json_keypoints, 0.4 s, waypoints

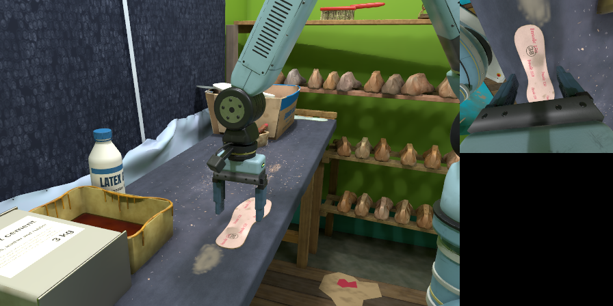R 411 413 41, 0 0 -100, 70 71 0, 78. Camera -236 721 403, 87 -38 -31, -40 -92 0
{"arm": {"points": [410.5, 413.3, 160.6, 376.0, 378.0, 40.7, 445.1, 448.1, 40.6]}}

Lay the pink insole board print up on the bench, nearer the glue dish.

{"arm": {"points": [410.1, 415.0, 131.5, 375.7, 379.7, 11.5, 444.7, 449.9, 11.4]}}
